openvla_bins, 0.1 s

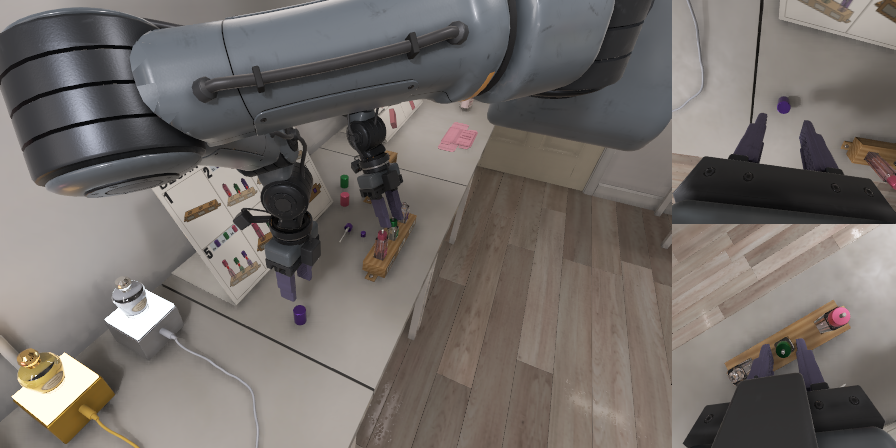R 131 -13 890, 31 90 29, -74 42 -52, 34. L -73 109 693, 0 77 64, 46 -57 68, 46. Camera 1440, 0 -77 -64

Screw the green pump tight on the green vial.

128 128 127 133 118 127 91 128 128 128 128 128 128 124
